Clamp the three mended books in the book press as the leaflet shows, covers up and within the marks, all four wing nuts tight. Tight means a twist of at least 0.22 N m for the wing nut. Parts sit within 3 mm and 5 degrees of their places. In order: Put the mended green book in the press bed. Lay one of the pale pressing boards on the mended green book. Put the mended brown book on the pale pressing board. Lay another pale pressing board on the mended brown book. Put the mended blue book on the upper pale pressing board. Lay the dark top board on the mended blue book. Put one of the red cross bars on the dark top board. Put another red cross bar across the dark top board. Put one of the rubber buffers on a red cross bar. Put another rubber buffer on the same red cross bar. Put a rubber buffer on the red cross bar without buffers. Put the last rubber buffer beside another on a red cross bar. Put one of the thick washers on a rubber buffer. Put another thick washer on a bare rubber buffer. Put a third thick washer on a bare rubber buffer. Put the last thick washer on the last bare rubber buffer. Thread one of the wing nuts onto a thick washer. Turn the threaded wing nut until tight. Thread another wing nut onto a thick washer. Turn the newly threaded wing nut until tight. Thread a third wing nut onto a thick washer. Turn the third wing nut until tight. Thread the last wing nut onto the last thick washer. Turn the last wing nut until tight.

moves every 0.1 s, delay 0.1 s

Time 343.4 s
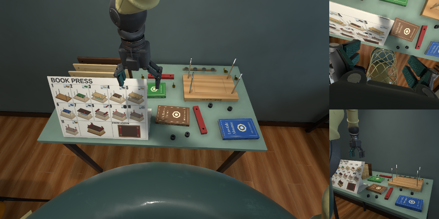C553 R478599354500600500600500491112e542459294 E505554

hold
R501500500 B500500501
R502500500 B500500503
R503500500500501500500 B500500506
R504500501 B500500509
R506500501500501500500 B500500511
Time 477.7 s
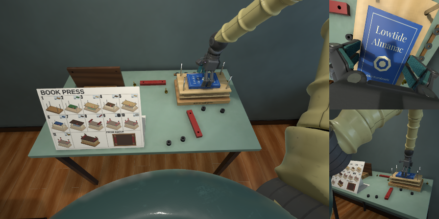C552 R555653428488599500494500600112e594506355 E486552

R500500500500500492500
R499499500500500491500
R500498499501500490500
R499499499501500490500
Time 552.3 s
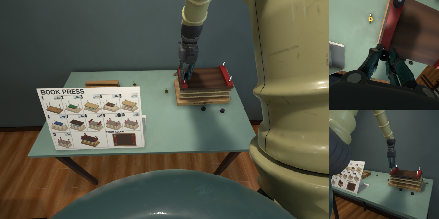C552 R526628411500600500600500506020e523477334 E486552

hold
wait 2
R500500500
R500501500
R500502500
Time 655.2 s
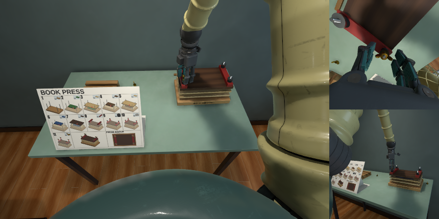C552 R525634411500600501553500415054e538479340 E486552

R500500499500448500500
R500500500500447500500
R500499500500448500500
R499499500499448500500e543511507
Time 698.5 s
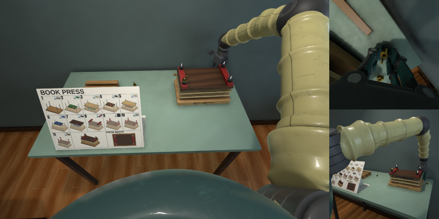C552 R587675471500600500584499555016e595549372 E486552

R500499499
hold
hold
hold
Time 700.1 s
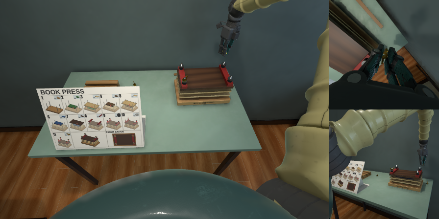C552 R586628462500600501586499552014e602517358 E486552

R494484461499502500500e512471475
R494489465499502500500
R496501478
R499510490
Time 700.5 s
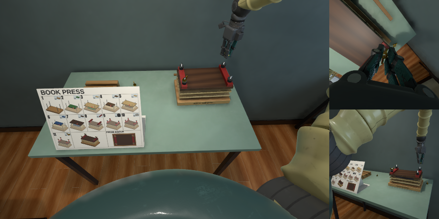C551 R584623447500600501587499549014e607504347 E486552

R500512497
R500507499
R500503499
R500501499
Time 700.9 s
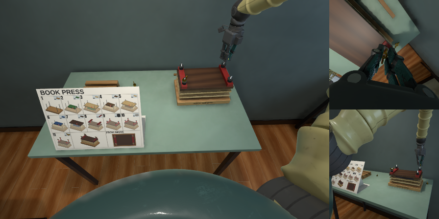C552 R584627445500600500587500549014e607504347 E486552

R500501500
hold
hold
hold
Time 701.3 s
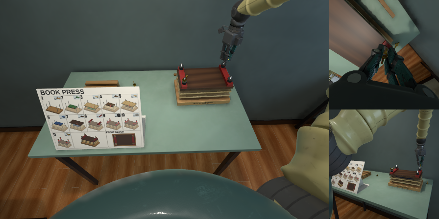C552 R584628445500600500587500549014e607504347 E486552

R499500499
R500501500
R500502500
R500503500
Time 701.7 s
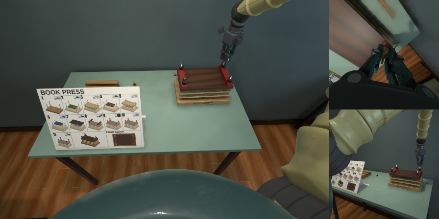C552 R584628445500600500587500549014e607505347 E486552

R499503500
R499503499
hold
R499500500
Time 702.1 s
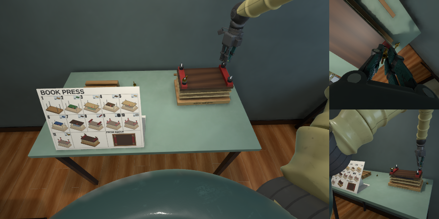C552 R584630445500600500587500549014e607505348 E486552

R499499500
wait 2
R499502499
R500504499
R500505500
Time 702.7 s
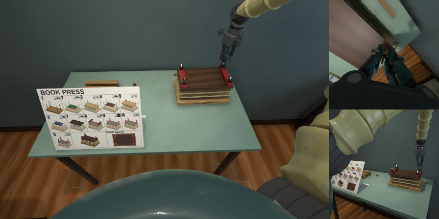C552 R584630445500600500587500549014e607506348 E486552

R500505500
R500504499
R500503499
hold
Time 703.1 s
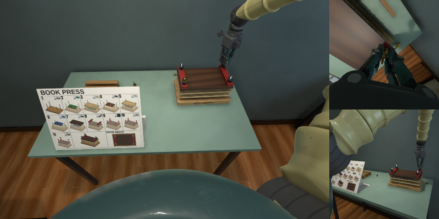C552 R584633445500600500587500549014e607507349 E486552

hold
hold
R500501499500508500500
R499502499500519500500
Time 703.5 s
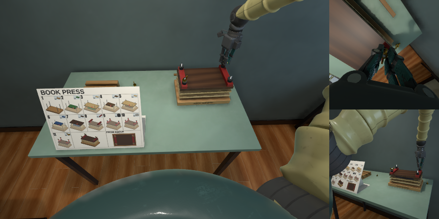C552 R584633445500600500588500548014e607507349 E486552

R500502500500534500500e483492504
R500502500500547500500e475490505
R500502500500553500500e469488506
R500501500500554499500e466488506
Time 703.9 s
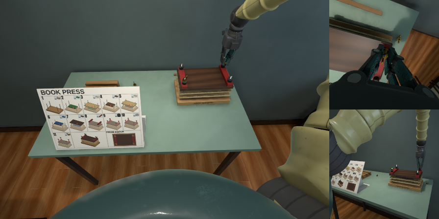C551 R584633446500600500600500492014e600503350 E486552

R500501499500554499500
R500501499500554500500
R500501499500554499500
R500501499499554499500
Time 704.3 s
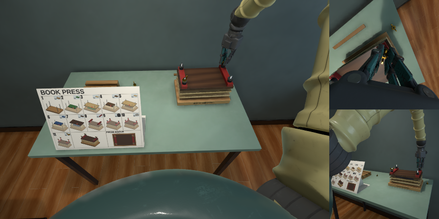C552 R584633446499600501562501422014e585498353 E486552

R500501499499555500500e463497507
R500501499500554499500e464499507
R500500499500554499500
R500500499500554499500
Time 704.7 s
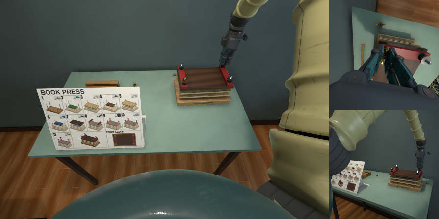C552 R584633446500600501485501401014e569497355 E486552

R500500499499554499500
R500500499500554500500
R501500499500554499500e464509506
R501500499499551499500
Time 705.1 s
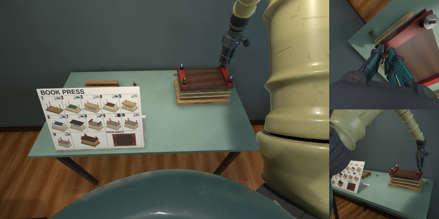C552 R585633445500600501417500444014e553498358 E486552

R501500499500539499500
R500499499500525499500
R501499499500513499500
hold
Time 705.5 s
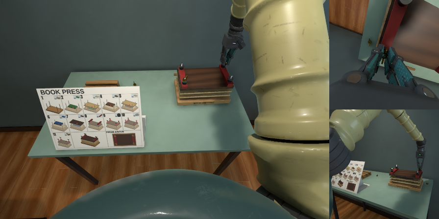C552 R585633445500600501400500492014e542501360 E486552

hold
R501499500500500500540
hold
hold
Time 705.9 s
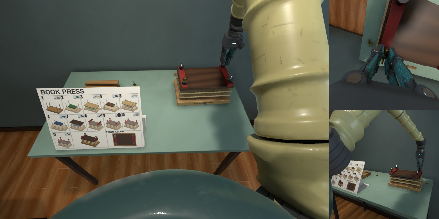C552 R585633446500600501400500494017e542502360 E486552

R499500499
hold
hold
R500499500500498500500
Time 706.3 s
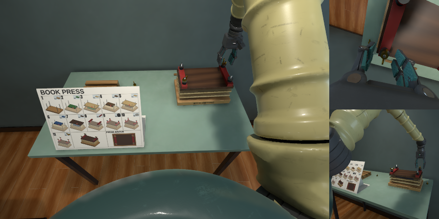C552 R585633445500600501400500494054e542502360 E486552

R499499500500491500500
R499499500500482499500
R499499500499468499500
R499499499499455500500
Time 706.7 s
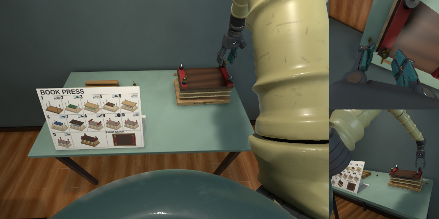C552 R585633445501600500404501474054e543501359 E486552

R500499499500449500500
R500499499500448500500e538491494
R500500499500448500500
R500500500500448501500
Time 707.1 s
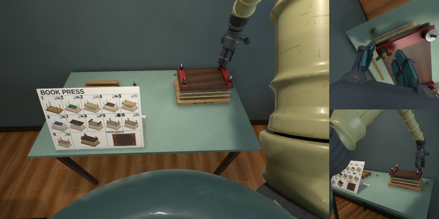C552 R584633445501600500450501414054e557497357 E486552

R500500500499448500500
R500499500500448500500
R499499500500449500500
R500499499500449500500e537505494
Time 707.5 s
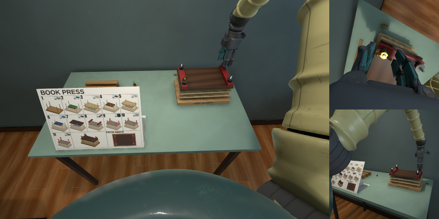C552 R585633445501600500527500404054e573497354 E486552

R500499500500448500500e539507494
R500499500499448500500e536508494
R499499500499449500500e534509495
R499500500500449500500
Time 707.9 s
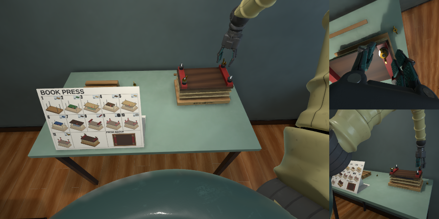C552 R584633445501600500588499453054e588499352 E486552

R499500499500448500500
R500500498500449500500
R500500500500449500500e531516494
R499500500499449500500e531518495
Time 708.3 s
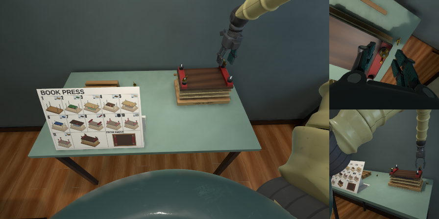C552 R585633445501600500595499530054e602504350 E486552

R499500499499449500500
R499500499500448500500
R499500499500448501500
R500499500500448500500
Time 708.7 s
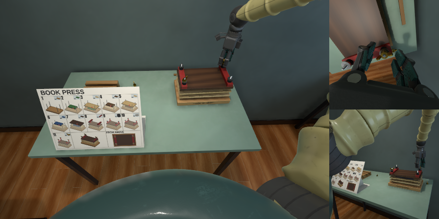C552 R584633445501600500545500589054e614511348 E486552

R500499500500449500500e521518496
R499500499500449500500e520519496
R500500500500448500500e517518497
R499499500500448500500e515516498
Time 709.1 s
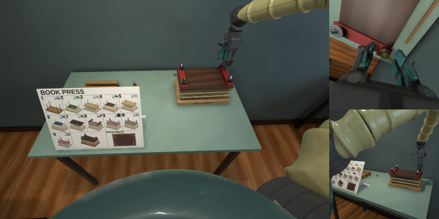C552 R585633445501600500467500595054e623519346 E486552

R499499500500449500500e513515498
R499499500500449500500e512514498
R500499499499448500500e512514498
R500499499500450500500e510513498
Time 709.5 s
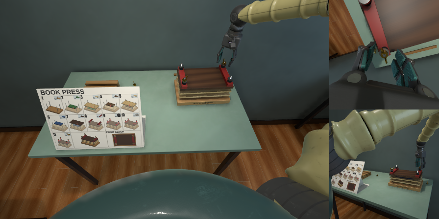C552 R585633446501600500410500543054e629526345 E486552

R499500499500462500500
R498499499500476500500
R498499499500488500500
R499500499
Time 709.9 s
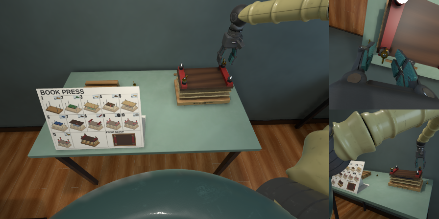C552 R584632445500600500400501494054e632529344 E486552

hold
R500500500500501500460
R500499500500500500460
R499499499500500500460
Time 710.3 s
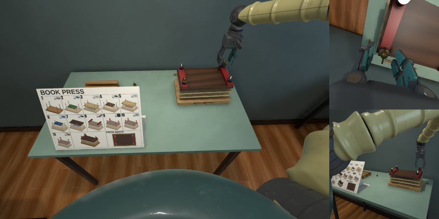C552 R584633445500600500400500493046e632530344 E486552

R499499499500500500465
hold
hold
R500500499500502500500
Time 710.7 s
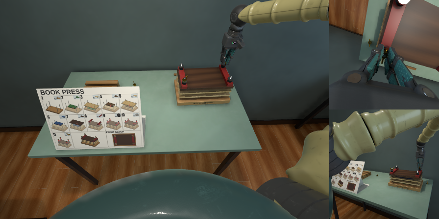C552 R584632445500600500400500493014e632530344 E486552

R500500499500509500500
R500500499500518500500
R500501499500532500500e496494501
R500501499500546500500e493491502
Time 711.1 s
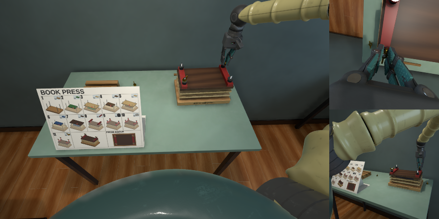C552 R585633445500600500401500513014e632529345 E486552

R499501499500552500500e490488502
R499501499500553500500e488486503
R499501499500553500500e486485503
R499501499500553500500e485485503
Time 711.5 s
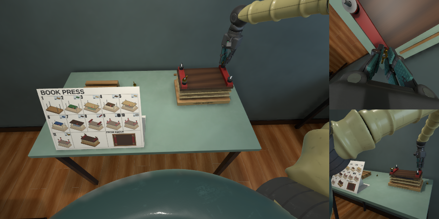C552 R584633445500600500438500579014e628524345 E486552

R499501499500553500500e484485503
R500501499500552500500e483484504
R500501499499552500500e481484504
R500501499499553500500e480484504
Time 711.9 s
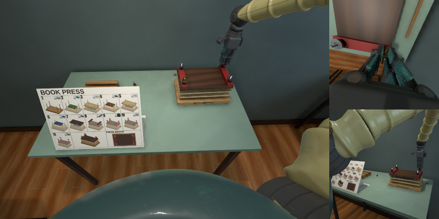C552 R584633446500600501513499599014e621517346 E486552

R499501499500553499500e478483505
R499501499500552499500
R499501499499552500500
R499500499499552500500
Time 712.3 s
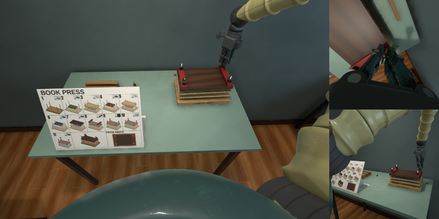C552 R584633446500600501580500560014e612510348 E486552

R499500499500553499500
R500500499500553499500e469486506
R500500499499553499500
R500500499499552500500
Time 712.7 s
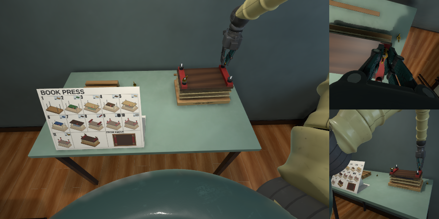C552 R585633445500600501599500484014e600503350 E486552

R500500500500552500500
R499500500500552499500
R499500500500552499500e464494507
R500500500500552499500e465495506
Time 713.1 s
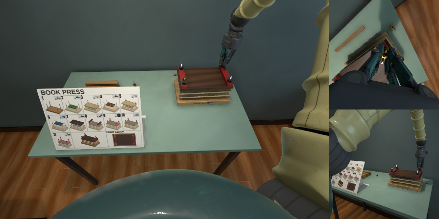C552 R584633446499600501557501418014e585498353 E486552

R500500500500551499500e463497507
R499500500499552499500e462499507
R499500500499552499500
R500500500500552499500
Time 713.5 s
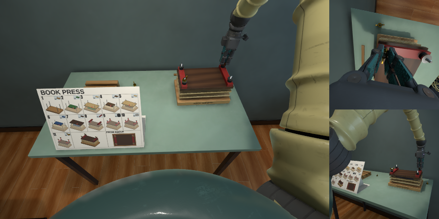C552 R584633446500600500481500402014e570497355 E486552

R500500500500552499500
R500500500500551499500
R500500499500551499500
R500500499500549499500e467508505
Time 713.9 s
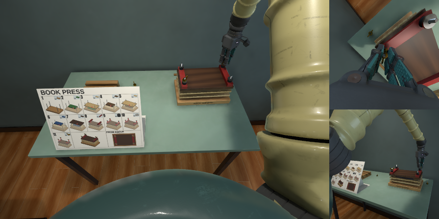C552 R585633446500600500417500445014e554498358 E486552

R500500500500538499500
R500500500500524499500
R500500500500512499500
hold
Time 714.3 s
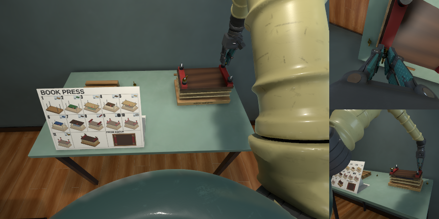C552 R585633446500600500400500492014e543501360 E486552

hold
R500500500500500499540
hold
hold
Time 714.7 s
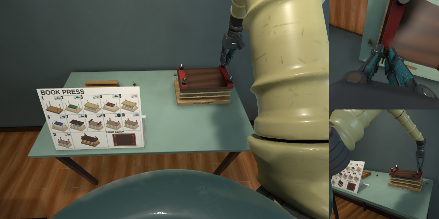C552 R585633446500600500400500494022e542502360 E486552

hold
hold
hold
R500500499500498500500
R500500499500491500500
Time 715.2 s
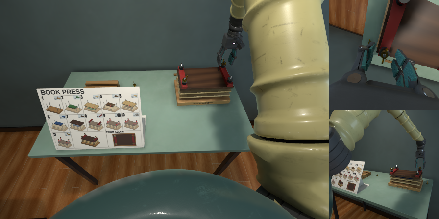C552 R585633446501600500400501493054e542502360 E486552

R500499499500482500500
R499499499500468500500
R500500499500455500500
R499500500500449500500
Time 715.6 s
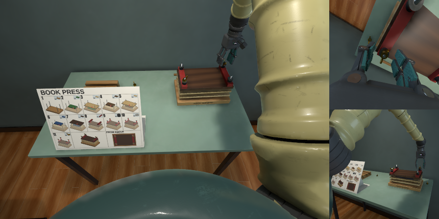C552 R585633445501600500406501465054e547500359 E486552

R499499500499448500500e538494494
R499499500499448500500e540495494
R500499500500449501500e537497494
R500500499500448501500e536499494
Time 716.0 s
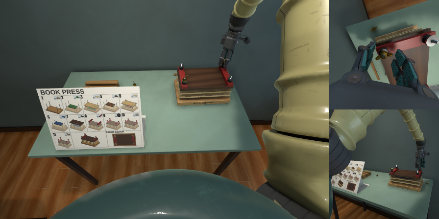C552 R584633445501600500459500409054e563497356 E486552

R500500499500448500500e536501494
R500499500500448500500e536503494
R499500500500449500500e535505494
R499500500500448500500e535507494
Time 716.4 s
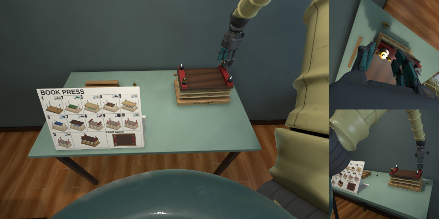C552 R585633445500600500537500407054e578497354 E486552

R499499500500449500500e534508494
R500499500500449500500e534510495
R500499499499448500500e534511495
R500500499499448500500e532513495
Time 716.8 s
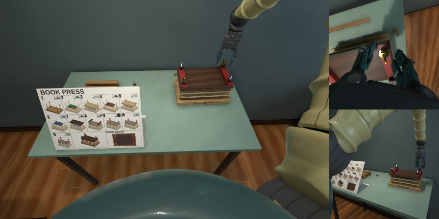C552 R585633445500600500593500462054e593501351 E486552

R499500500500449500500e530514495
R499500500500449500500e529515494
R499499500500449500500e528516495
R500499499500448500500
